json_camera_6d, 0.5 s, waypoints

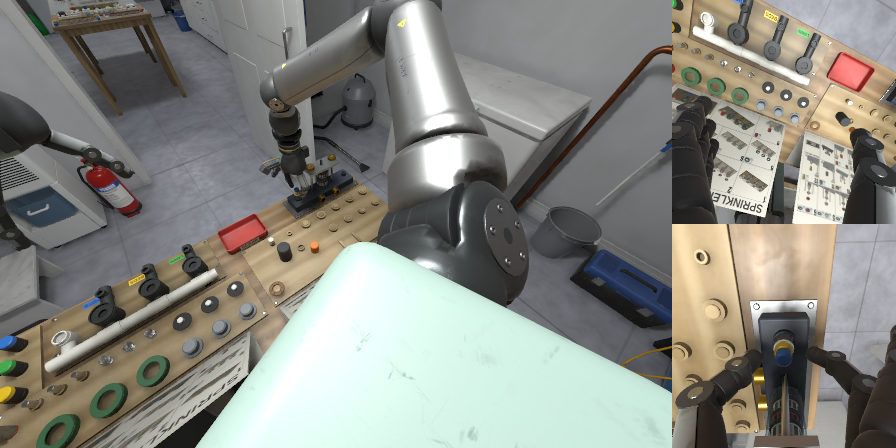R -126 -114 784, 0 62 78, -66 -59 47, 42, tips 0 -31 145, 23 97 134, 0 29 146, -23 96 134. L -387 -38 357, 0 62 79, 54 -66 52, 126, tips 0 76 145, 23 -74 147, 0 -74 147, -23 -74 147. Camera 621, 0 -62 -79
{"right": {"position": [-0.126, -0.114, 0.784], "rotation": [-0.754, 0.514, -0.409, -0.656, -0.594, 0.466], "gripper": 0.042, "thumb": [0.000, -0.031, 0.145], "index": [0.023, 0.097, 0.134], "middle": [0.000, 0.029, 0.146], "ring": [-0.023, 0.096, 0.134]}, "left": {"position": [-0.387, -0.038, 0.357], "rotation": [-0.840, -0.426, 0.334, 0.542, -0.660, 0.521], "gripper": 0.126, "thumb": [0.000, 0.076, 0.145], "index": [0.023, -0.074, 0.147], "middle": [0.000, -0.074, 0.147], "ring": [-0.023, -0.074, 0.147]}}

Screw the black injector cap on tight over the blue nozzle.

{"right": {"position": [-0.127, -0.117, 0.779], "rotation": [-0.754, 0.518, -0.404, -0.657, -0.597, 0.460], "gripper": 0.047, "thumb": [0.000, -0.033, 0.145], "index": [0.023, 0.102, 0.130], "middle": [0.000, 0.031, 0.146], "ring": [-0.023, 0.103, 0.129]}, "left": {"position": [-0.387, -0.039, 0.357], "rotation": [-0.841, -0.426, 0.333, 0.541, -0.661, 0.520], "gripper": 0.126, "thumb": [0.000, 0.076, 0.145], "index": [0.023, -0.074, 0.147], "middle": [0.000, -0.074, 0.147], "ring": [-0.023, -0.074, 0.147]}}
